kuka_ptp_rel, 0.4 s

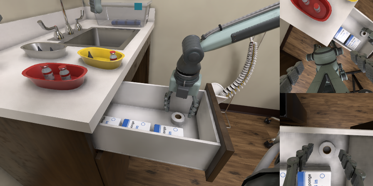R joints -9 117 -5 134 89 -63 102, 382 -374 740, 10 -14 -98, -82 -58 0, 70. L joints 118 6 -68 84 -62 115 -90, 402 -68 1069, 0 0 -100, 0 -100 0, 116. Torso joints 229. Camera 141 -47 1104, 67 -44 -60, -55 -84 0

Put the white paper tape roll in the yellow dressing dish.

R: PTP_REL {A1 -3.26, A2 -1.09, A3 -0.23, A4 0.62, A5 -4.03, A6 1.46, A7 2.49}
